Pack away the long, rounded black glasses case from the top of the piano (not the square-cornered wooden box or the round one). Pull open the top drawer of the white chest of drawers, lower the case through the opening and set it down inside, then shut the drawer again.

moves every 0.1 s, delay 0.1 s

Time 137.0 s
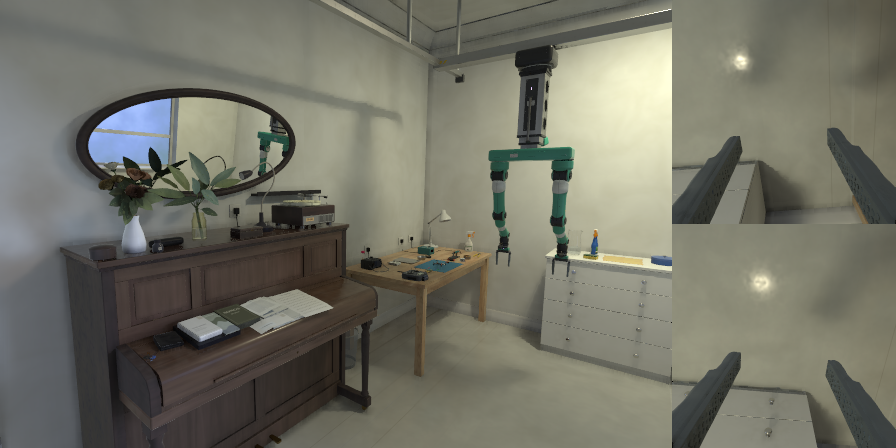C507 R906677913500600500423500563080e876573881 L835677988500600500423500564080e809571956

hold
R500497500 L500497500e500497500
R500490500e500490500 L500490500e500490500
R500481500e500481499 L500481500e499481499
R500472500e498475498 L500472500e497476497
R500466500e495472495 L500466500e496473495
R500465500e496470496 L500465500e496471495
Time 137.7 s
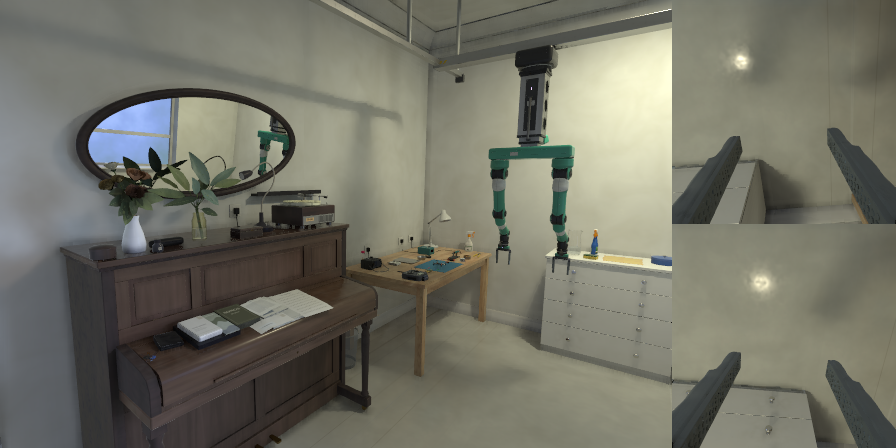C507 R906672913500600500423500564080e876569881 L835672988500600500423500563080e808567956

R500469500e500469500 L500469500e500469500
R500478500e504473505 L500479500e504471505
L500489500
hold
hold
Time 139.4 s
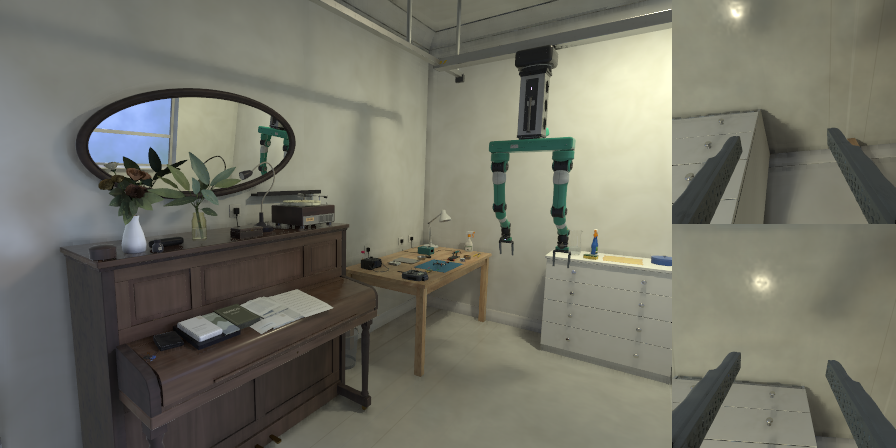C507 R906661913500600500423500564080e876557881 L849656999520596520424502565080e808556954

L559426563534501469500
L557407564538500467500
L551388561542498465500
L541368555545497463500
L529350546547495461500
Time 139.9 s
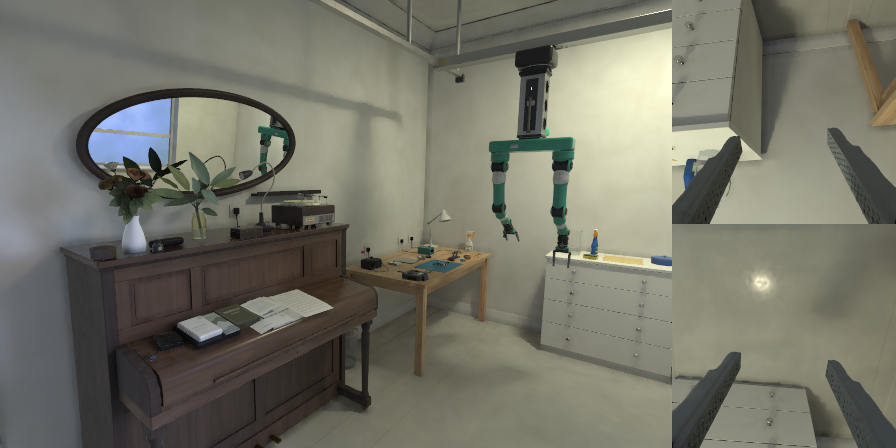C507 R906661913500600500423500564080e876557881 L871627999553564557426502567080e805557951

L512333535548492458500
L492320525548487454500
L470324517542481451500
L453347513531476452500
L441380513518474455500
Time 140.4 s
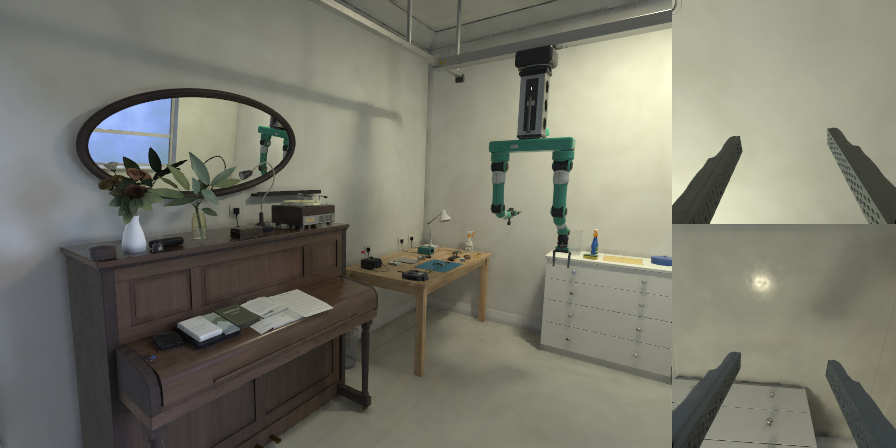C507 R906661913500600500423500564080e876557881 L876564999558486580419505559080e801557947

L436414514507474458500
L434443515498474461500
L436468515491475464500
L442489514484477467500
L451509512478480470500
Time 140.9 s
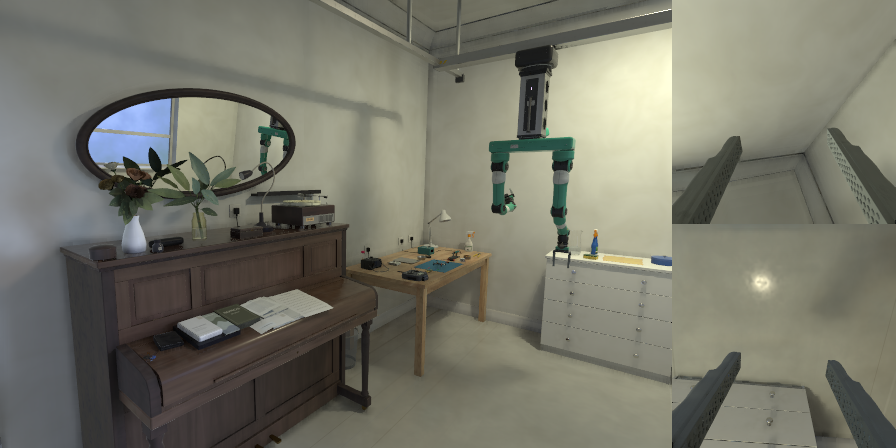C507 R906661913500600500423500564080e876557881 L852529999510455589417545532080e803557948

L461524509473484472500
L469534505469487474500
L473538501467489473500
L475539497467490472500
L476537492468490469500
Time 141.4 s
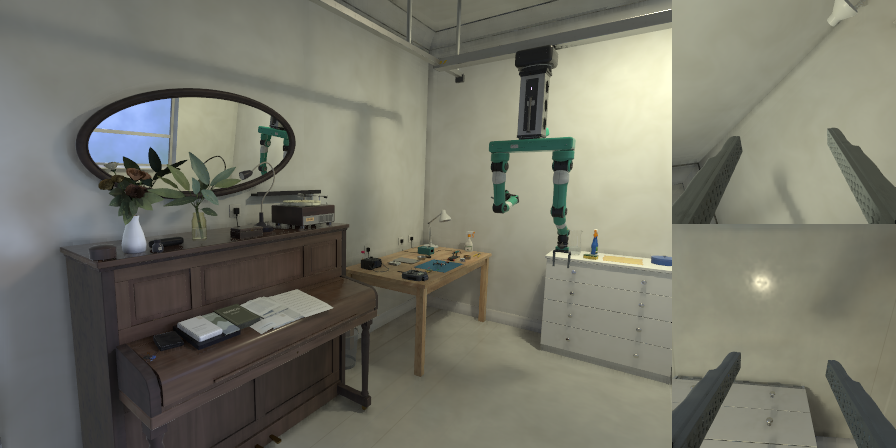C507 R906661913500600500423500564080e876557881 L837534999479485597435576498080e806556950

L478534488469491469500
L483529483471493469500
L490524480474495472500
L497519478477498475500
L502514478480500479500
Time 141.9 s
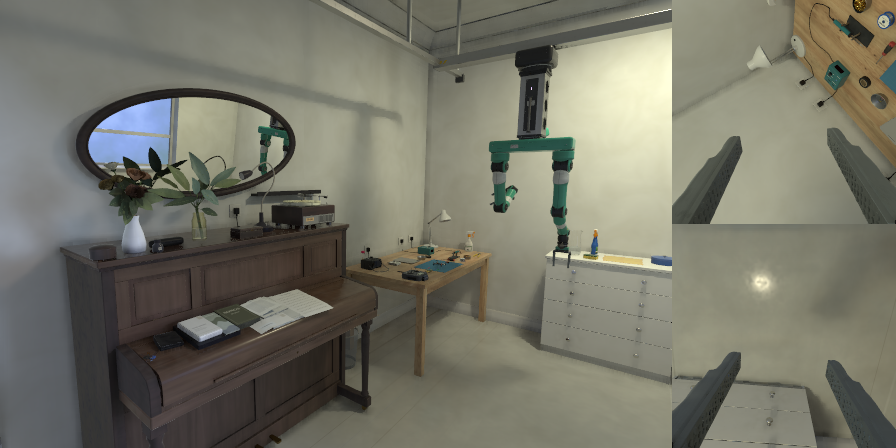C507 R906661913500600500423500564080e876557881 L828548999472535589472586457080e809556954

L505510479483502483500
L507506482486503487500
L506504485489503490500
L505502489493502493500
L503501493496501496500
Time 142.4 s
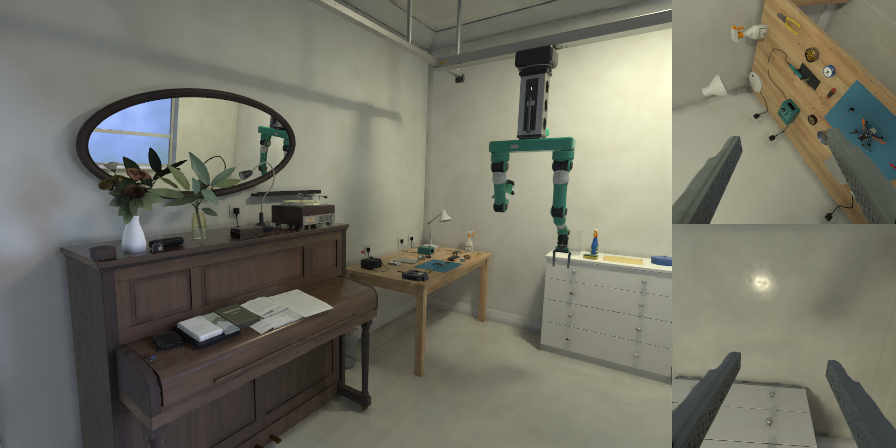C507 R906661913500600500423500564080e876557881 L829553999487563577494577436080e810555957

hold
hold
hold
hold
B499500500
B495501500
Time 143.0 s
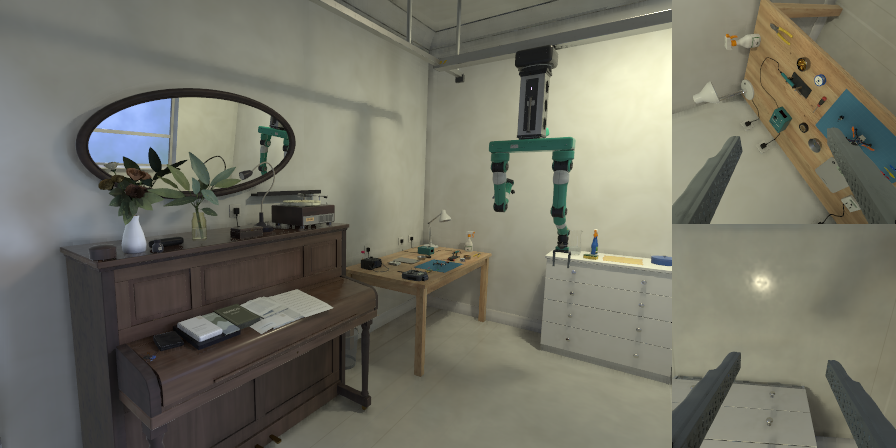C507 R906661913500600500423500564080e876557881 L830553999490566575496575434080e810555957

B491502500
B486502500
B482503500
B478503500
B474504500
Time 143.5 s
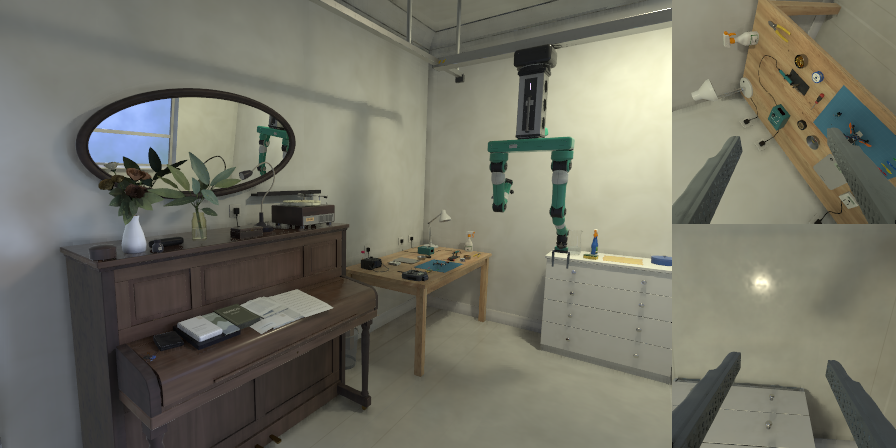C507 R902661908500600500423500564080e873557878 L826553999490566575496575433080e807555954

B470505501
B466506501
B462507500
B458507500
B454507500
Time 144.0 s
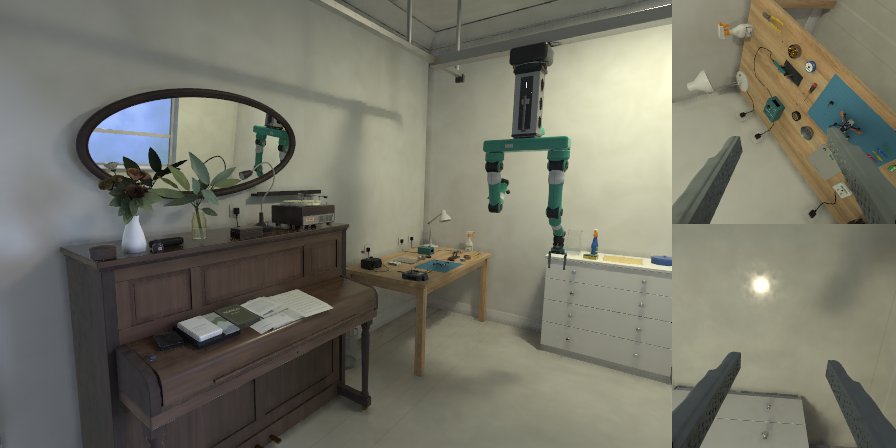C507 R889661898500600500423500563080e861557868 L813553999490566575496575434080e795555944

B451508501
B447508500
B444509501
B441510500
B438511501
